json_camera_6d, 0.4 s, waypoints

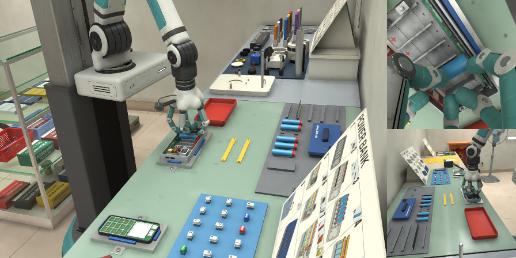R -11 2 1226, 8 86 51, 31 -51 80, 13, tips 0 -19 140, 35 -8 146, 8 9 137, -7 9 137, -35 -8 146. Base. Camera 1343, -7 -90 -44
{"arm": {"position": [-0.011, 0.002, 1.226], "rotation": [-0.946, -0.096, 0.310, 0.314, -0.507, 0.803], "gripper": 0.013, "thumb": [0.000, -0.019, 0.140], "index": [0.035, -0.008, 0.146], "middle": [0.008, 0.009, 0.137], "ring": [-0.007, 0.009, 0.137], "little": [-0.035, -0.008, 0.146]}, "base": [0.000, 0.000, 0.000]}

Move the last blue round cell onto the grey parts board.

{"arm": {"position": [-0.011, 0.001, 1.226], "rotation": [-0.946, -0.095, 0.311, 0.315, -0.508, 0.802], "gripper": 0.000, "thumb": [0.000, -0.015, 0.137], "index": [0.005, -0.001, 0.131], "middle": [0.004, 0.005, 0.134], "ring": [-0.003, 0.005, 0.134], "little": [-0.005, -0.002, 0.131]}, "base": [0.000, 0.000, 0.000]}
